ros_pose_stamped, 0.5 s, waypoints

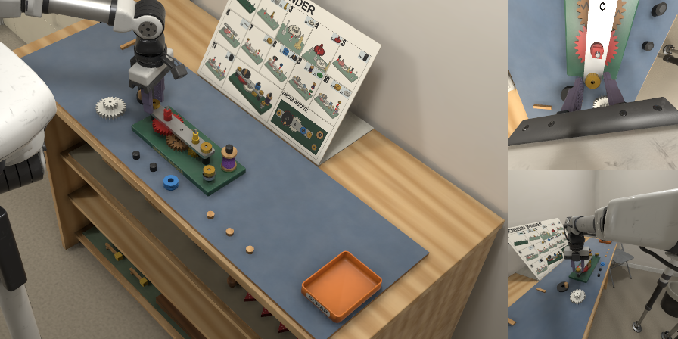R 648 98 78, 0 0 -100, -96 -29 0, 35. Base. Camera -184 -929 1235, 53 45 -72, 69 -72 5
pose: {position: {x: 0.6481, y: 0.0978, z: 0.0775}, orientation: {x: 0.803, y: -0.595, z: 0.001, w: 0.002}}
gripper: {position: 0.0353}
base: {forward: 0.0000, left: 0.0000, turn_left: 0.000}

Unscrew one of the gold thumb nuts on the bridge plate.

pose: {position: {x: 0.6493, y: 0.0975, z: 0.0768}, orientation: {x: 0.456, y: -0.890, z: 0.000, w: 0.002}}
base: {forward: -0.0006, left: 0.0000, turn_left: 0.000}
